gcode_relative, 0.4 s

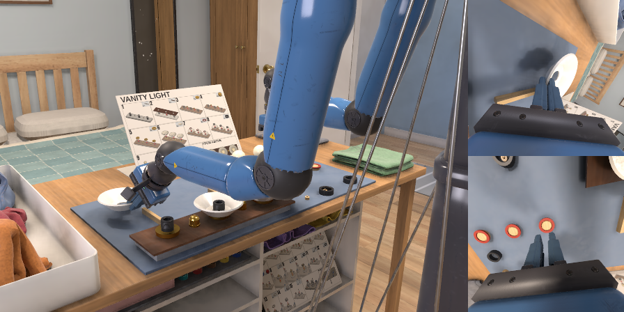R 485 -309 907, 0 0 -100, 21 98 0, 14. L 610 148 860, 71 -5 -70, 70 -6 71, 5. Base. Camera -226 811 1319, 58 -75 -31, -79 -61 0

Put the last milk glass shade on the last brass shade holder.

T2 G91 G1 X-96.8 Y18.0 Z33.6 A0.0 B0.0 C0.0 S0.0
